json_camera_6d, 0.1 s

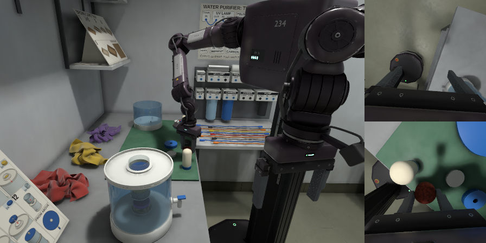R 28 130 1012, -3 93 37, -81 -24 54, 50. L 200 144 401, -3 93 37, -98 4 -19, 110. Base. Camera 1322, 3 -93 -36
{"right": {"position": [0.028, 0.130, 1.012], "rotation": [-0.592, 0.279, -0.757, -0.806, -0.239, 0.542], "gripper": 0.050}, "left": {"position": [0.200, 0.144, 0.401], "rotation": [0.188, 0.369, -0.910, -0.982, 0.041, -0.186], "gripper": 0.110}, "base": [0.000, 0.000, 0.000]}

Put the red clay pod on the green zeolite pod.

{"right": {"position": [0.028, 0.128, 1.011], "rotation": [-0.592, 0.278, -0.757, -0.806, -0.239, 0.542], "gripper": 0.040}, "left": {"position": [0.201, 0.144, 0.401], "rotation": [0.188, 0.370, -0.910, -0.982, 0.040, -0.186], "gripper": 0.110}, "base": [0.000, 0.000, 0.000]}
